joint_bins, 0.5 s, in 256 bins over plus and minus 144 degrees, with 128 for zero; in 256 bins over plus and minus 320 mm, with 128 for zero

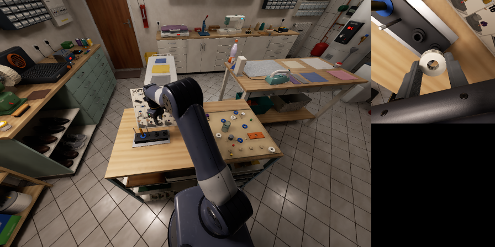R joints -24 51 60 0 69 -34, 576 235 166, 0 -1 -100, 86 -52 0, 37. Torso joints 591. Base. Head -8 49. Camera 19 143 754, 65 -10 -75, -15 -99 0

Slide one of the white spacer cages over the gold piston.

119 134 116 128 134 140 62 128 128 128 128 128 128
